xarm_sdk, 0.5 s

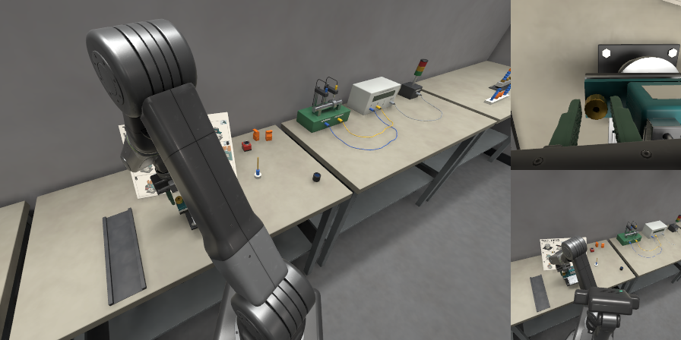R 382 350 124, 0 -1 -100, 67 -75 0, 32. Base. Camera -87 14 736, 72 10 -68, 14 -99 0
arm.set_servo_cartesian([382.0, 350.0, 124.4, 179.7, 0.1, 41.7])
arm.set_gripper_position(250)
base.move(0.0, 0.0, 0.0)

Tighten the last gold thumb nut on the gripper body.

arm.set_servo_cartesian([381.6, 349.8, 125.0, 179.7, 0.1, 42.1])
arm.set_gripper_position(25)
base.move(0.0, 0.1, 0.0)
